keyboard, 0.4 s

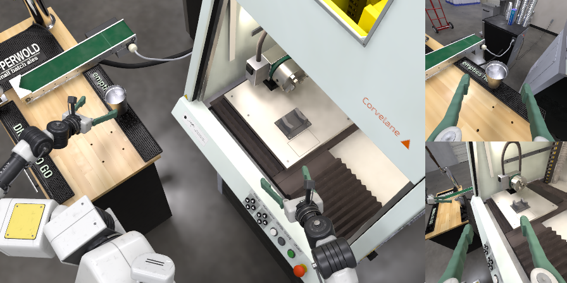R 179 1348 516, -26 51 82, 96 1 29, 114. L -468 1588 900, 34 57 74, 91 0 -42, 124. Camera 1776, -2 90 43, 100 2 0

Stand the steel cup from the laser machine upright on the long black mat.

L> a1 r1 s2
